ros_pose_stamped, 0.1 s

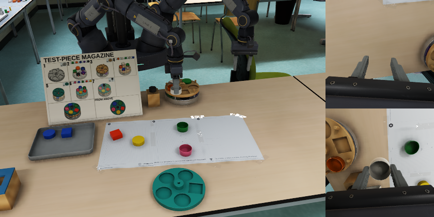R 493 161 139, 0 0 -100, 98 -19 0, 47. L 450 491 170, -1 0 -100, -35 -94 0, 49. Base. Camera 1547 -141 722, -83 19 -53, 24 97 -3
right_pose: {position: {x: 0.4928, y: 0.1612, z: 0.1388}, orientation: {x: -0.771, y: -0.637, z: -0.002, w: 0.000}}
right_gripper: {position: 0.0472}
left_pose: {position: {x: 0.4503, y: 0.4911, z: 0.1700}, orientation: {x: 0.984, y: -0.176, z: -0.002, w: 0.002}}
left_gripper: {position: 0.0495}
base: {forward: 0.0000, left: 0.0000, turn_left: 0.000}

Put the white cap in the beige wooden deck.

right_pose: {position: {x: 0.4791, y: 0.2022, z: 0.1389}, orientation: {x: -0.782, y: -0.623, z: -0.001, w: 0.000}}
right_gripper: {position: 0.0427}
left_pose: {position: {x: 0.4503, y: 0.4910, z: 0.1701}, orientation: {x: 0.984, y: -0.176, z: -0.002, w: 0.002}}
